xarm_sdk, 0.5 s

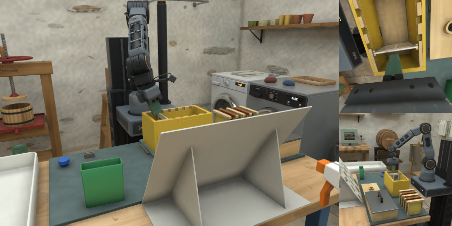R 388 -54 169, 0 33 -94, 100 1 0, 0. Base. Camera 1263 -392 441, -87 39 -29, 41 91 -1
arm.set_servo_cartesian([388.4, -54.2, 169.4, -179.9, -19.2, 90.5])
arm.set_gripper_position(0)
base.move(0.0, 0.0, 0.0)

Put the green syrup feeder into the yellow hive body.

arm.set_servo_cartesian([388.5, -54.1, 153.4, -180.1, -19.1, 90.3])
